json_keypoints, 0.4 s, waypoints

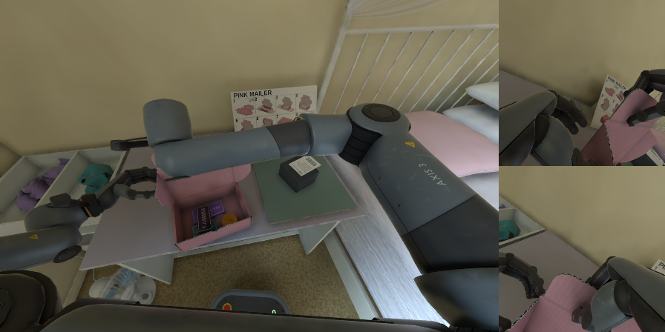R 454 236 1006, -3 14 -99, 94 35 2, 0, tips 16 38 123, 24 50 125, 6 52 123, -13 52 121. L 413 309 946, 24 -92 -31, -97 -25 -1, 48, tips 16 -14 124, 26 -78 125, 6 -78 125, -15 -79 121. Base. Head 3 48. Camera 129 4 1361, 67 3 -74, 5 -100 0
{"right": {"points": [458.0, 219.7, 1125.3, 444.5, 232.8, 1006.3, 463.2, 239.8, 1006.6], "thumb": [16.0, 37.5, 123.2], "index": [23.7, 49.9, 124.6], "middle": [5.6, 51.8, 123.1], "ring": [-13.0, 52.3, 121.3]}, "left": {"points": [384.4, 419.3, 983.2, 379.8, 300.5, 945.6, 445.9, 317.3, 946.1], "thumb": [16.4, -13.6, 123.6], "index": [26.4, -78.3, 124.5], "middle": [5.6, -78.5, 124.7], "ring": [-15.4, -78.5, 120.6]}, "base": [0.0, 0.0, 0.000], "head": [0.052, 0.839]}

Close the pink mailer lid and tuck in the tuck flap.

{"right": {"points": [457.9, 220.1, 1125.6, 444.6, 233.3, 1006.6, 463.3, 240.2, 1007.0], "thumb": [22.7, 74.5, 103.4], "index": [21.8, 27.1, 112.8], "middle": [5.6, 44.1, 118.9], "ring": [-12.0, 43.5, 117.1]}, "left": {"points": [378.3, 402.4, 982.9, 385.6, 286.5, 945.3, 428.6, 297.6, 945.7], "thumb": [17.6, -32.6, 121.6], "index": [25.2, -67.9, 123.5], "middle": [5.6, -71.2, 123.6], "ring": [-15.4, -74.5, 120.6]}, "head": [0.055, 0.838]}
